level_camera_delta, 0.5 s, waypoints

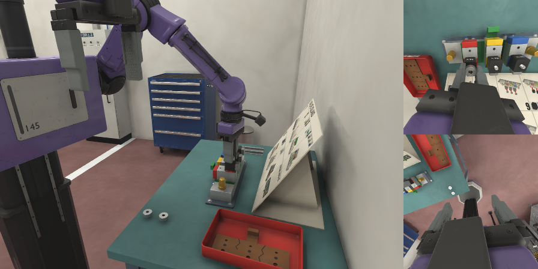R -139 43 369, 0 100 0, -47 0 -88, 94. L 87 343 709, 0 100 0, 52 0 85, 25. Base. Camera 468, -1 35 94, 100 2 0

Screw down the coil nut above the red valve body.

R500500500 L499501499500623500493 B500500500
